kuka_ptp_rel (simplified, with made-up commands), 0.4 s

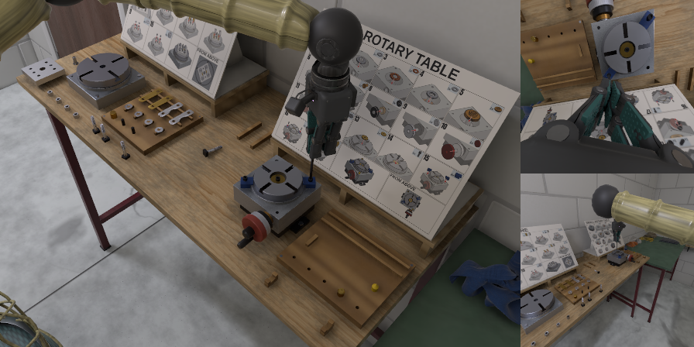R joints 103 -11 -79 84 -104 83 142, 768 -598 1039, 0 0 -100, 53 85 0, 4. Torso joints 656. Base. Camera 181 -946 1650, 53 45 -71, 65 -76 0

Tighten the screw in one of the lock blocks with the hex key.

PTP_REL {A1 -0.68, A2 0.17, A3 -0.99, A4 -0.01, A5 0.75, A6 0.75, A7 15.26}
GRIP(0.0)
